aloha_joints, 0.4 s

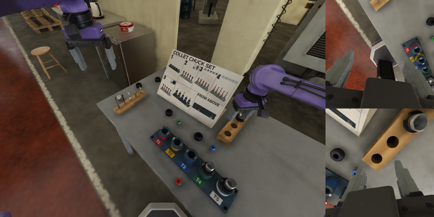R joints 132 65 49 107 -44 -101 60, 477 -331 1017, 0 0 -100, 10 -99 0, 55. L joints 155 14 22 72 14 -108 53, 539 224 1232, 0 0 -100, 4 -100 0, 94. Torso joints 758. Base. Head 0 49. Camera 128 0 1471, 66 0 -75, 0 -100 0
[2.706, 0.244, 0.388, 1.252, 0.239, -1.890, 0.921, 1.00, 2.309, 1.140, 0.854, 1.876, -0.763, -1.756, 1.055, 0.58, 0.758, 0.000, 0.000, 0.000, -0.001, 0.849]

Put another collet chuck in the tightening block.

[2.696, 0.235, 0.394, 1.238, 0.245, -1.895, 0.919, 1.00, 2.397, 1.288, 0.800, 1.940, -0.775, -1.853, 1.120, 0.58, 0.758, 0.000, 0.000, 0.050, -0.002, 0.849]
